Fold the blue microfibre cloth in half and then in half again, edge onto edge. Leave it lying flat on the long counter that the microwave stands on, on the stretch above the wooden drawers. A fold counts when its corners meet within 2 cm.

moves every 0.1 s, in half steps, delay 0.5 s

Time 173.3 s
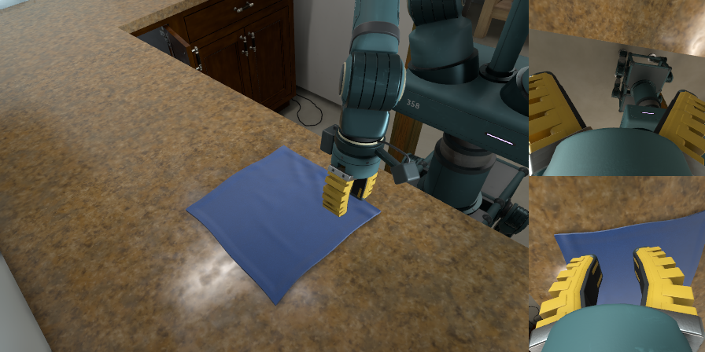C545 R525614351491599489427486433040e547529432 L597579327500600500431500572087e659508379

R500502498500500498500
R500500500
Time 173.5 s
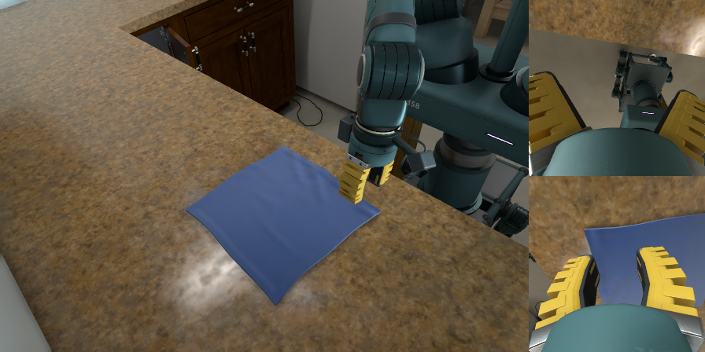C545 R533614358493600494425490434041e549525434 L597579327500600500431500572087e659508379

R500506500
R499534496
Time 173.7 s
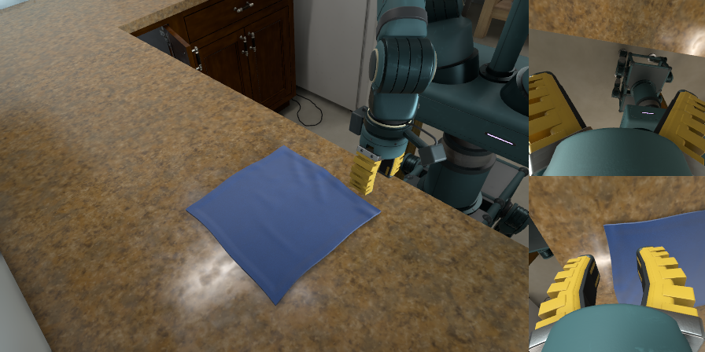C545 R535614359493600494425491435041e549525435 L597579327500600500431500572087e659508379

R500568492
R498582491
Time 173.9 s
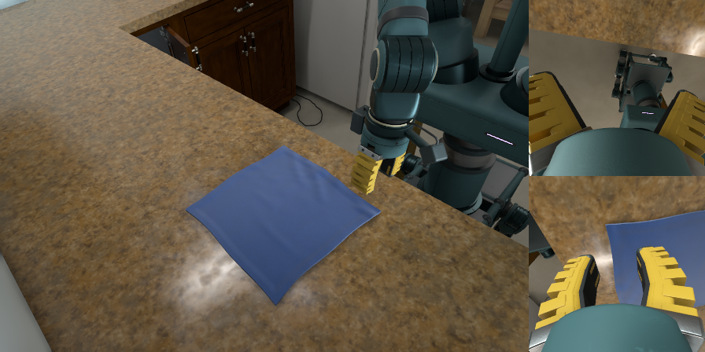C545 R535614359494600495425492435041e549525435 L597580327500600500431500572087e659508379

R499576494
R498554498
